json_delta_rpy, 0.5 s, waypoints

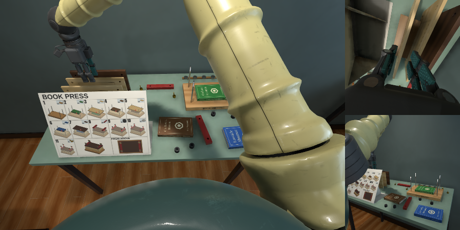R 805 192 242, 0 0 -100, 97 -22 0, 36. Head -14 52. Camera 124 -19 721, 60 -15 -78, -25 -97 0

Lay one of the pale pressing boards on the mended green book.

{"arm": {"position": {"x": 1.7, "y": 16.3, "z": -36.3}, "rotation": {"roll": 0.2, "pitch": -0.3, "yaw": 0.0}}}
